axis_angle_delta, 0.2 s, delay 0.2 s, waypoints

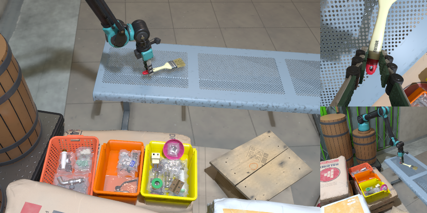R 525 -704 491, 11 -16 -98, -82 -58 0, 21. Camera -573 -871 1552, 63 6 -77, 15 -99 5

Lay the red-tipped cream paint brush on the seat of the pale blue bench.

position: 3.6 0.8 -2.3; rotation: -0.65 -0.62 0.44 0.8; gripper: 0.0
